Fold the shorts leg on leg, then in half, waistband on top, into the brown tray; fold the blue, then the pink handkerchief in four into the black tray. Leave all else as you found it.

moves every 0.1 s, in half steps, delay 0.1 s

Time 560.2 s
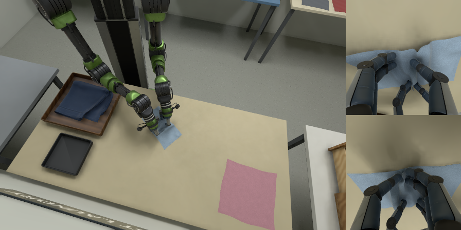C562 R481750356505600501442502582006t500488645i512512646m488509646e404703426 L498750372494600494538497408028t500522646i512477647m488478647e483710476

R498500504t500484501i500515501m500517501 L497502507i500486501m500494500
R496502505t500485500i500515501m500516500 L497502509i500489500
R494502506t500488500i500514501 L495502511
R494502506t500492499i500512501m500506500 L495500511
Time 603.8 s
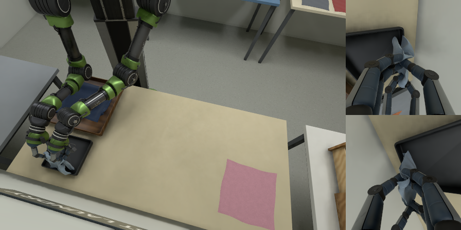C562 R351727312500588453544542579000t500493646i512505647m488506647e372710435 L373722307474590465464457417000t500503643i512492644m488493646e446687410

R507518522497500502500 L509522528496500501500
R507520522497500502500 L509522528496500501500
R507518522496500501500 L509522528497500502500
R507520522 L508522526497500502500
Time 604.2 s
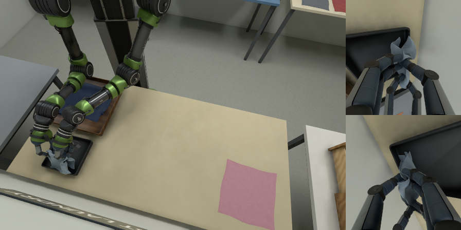C562 R352730315499587451544544578000t500493646i512505647m488506647e373710439 L374726311474589463464455418000t500503643i512492644m488493646e449691414

R507518522496500501500 L508522526
R507518522 L508522526
R507518522 L509524525497500499500
R505518523498500501500 L509524525
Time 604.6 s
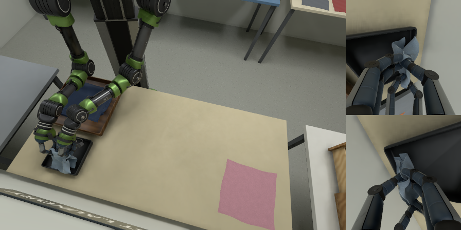C562 R353734319499586449544546577000t500493646i512505647m488506647e374711444 L375730315473588461464454419000t500503643i512492644m488493646e451694418

R505518523 L509526525497500499500
R507518522498500501500 L508524526
R507518522498500501500 L508524526498500501500
R507518522 L507522524
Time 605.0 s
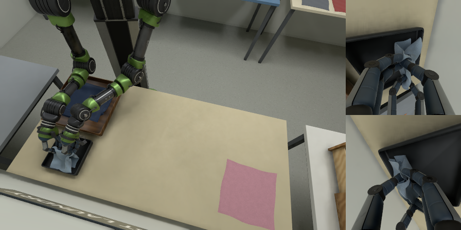C562 R354737322499586449543547577000t500493646i512505647m488506647e375711449 L376734319473588460464453419000t500503643i512492644m488493646e453697422

R506518520 L508524523
R506520520 L508526523
R506520520 L508526523
R506518520 L507524522502500499500
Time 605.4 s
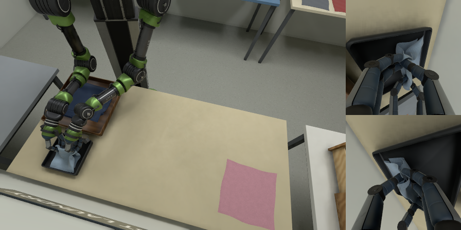C562 R355740325499586448543547577000t500493646i512505647m488506647e375711452 L377738323473587460464452420000t500503643i512492644m488493646e455699425

R506518520502500499500 L506522520
R505516518 L507520517
R504512514 L505516516502500499500
R502508511 L505512511
